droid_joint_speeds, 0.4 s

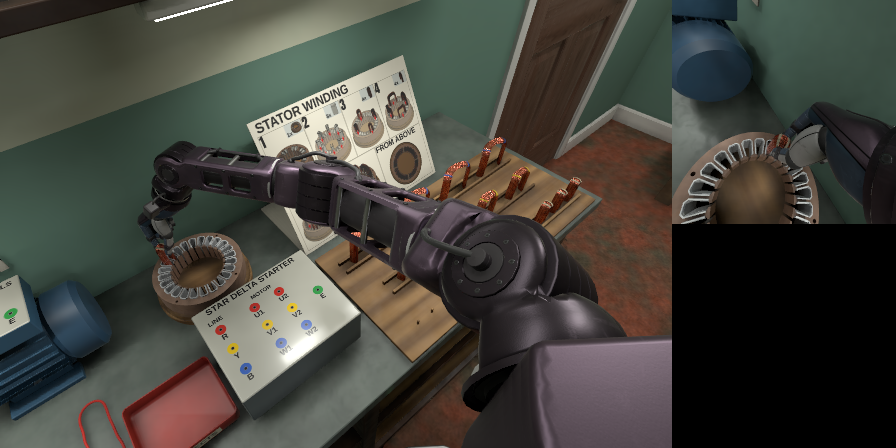R joints 47 55 -31 51 70 -63 9, 553 -474 97, -6 32 -95, 91 -37 -18, 0, tips 13 33 104, 14 47 105, 5 37 58, -8 35 51, -18 34 46. Torso joints 694. Base. Camera 210 4 674, 1 -67 -74, -100 3 -4

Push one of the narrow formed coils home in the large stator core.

[-0.01, -0.04, 0.00, -0.07, 0.00, 0.05, -0.05, 1.00, 0.000, 0.000, 0.000, 0.000, 0.000, 0.000, 0.000, 0.000, 0.000, 0.000, 0.000, 0.000, 0.000, 0.000, 0.000, 0.000, 0.000, 0.000, 0.000]
